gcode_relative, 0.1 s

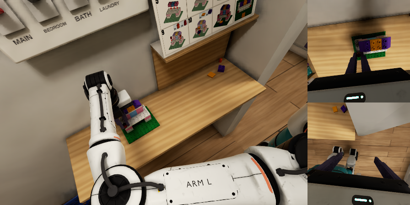R 299 -197 282, 0 0 -100, 0 -100 0, 128. L 436 527 76, 0 0 -100, 13 -99 0, 14. Base. Camera 81 463 652, 56 -13 -82, -39 -91 -13

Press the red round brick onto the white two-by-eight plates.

T2 G91 G1 X0.3 Y0.3 Z-0.4 A0.0 B0.0 C0.0 S0.0
